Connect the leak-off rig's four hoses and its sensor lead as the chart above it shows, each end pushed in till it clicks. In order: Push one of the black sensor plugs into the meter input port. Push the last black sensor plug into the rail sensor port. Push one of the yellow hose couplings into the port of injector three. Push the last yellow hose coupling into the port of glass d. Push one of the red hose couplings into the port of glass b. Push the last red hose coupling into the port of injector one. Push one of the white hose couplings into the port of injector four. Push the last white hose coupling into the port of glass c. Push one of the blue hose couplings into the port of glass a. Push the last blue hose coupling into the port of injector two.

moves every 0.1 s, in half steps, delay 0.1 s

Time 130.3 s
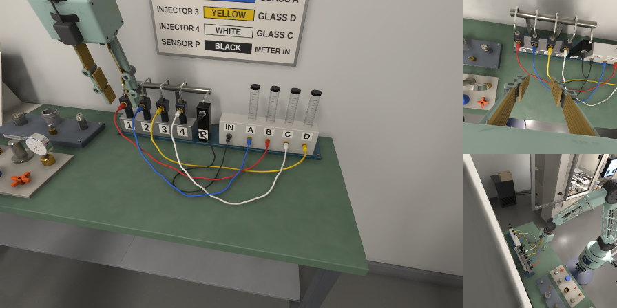C538 R432570396505596528599500483060e371413301

hold
hold
hold
hold
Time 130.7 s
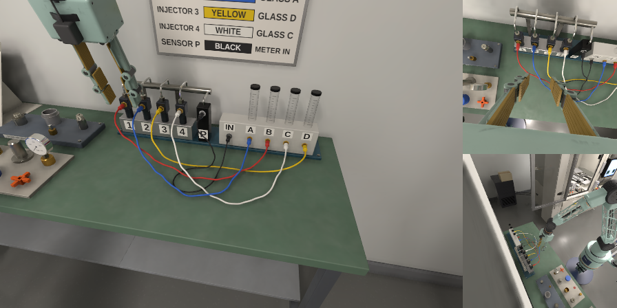C538 R432570395505596528599500483060e371413301

hold
hold
hold
hold
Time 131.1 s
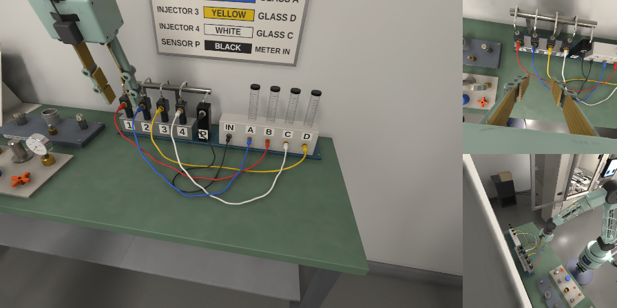C538 R432570396505596528599500483060e371413301

done
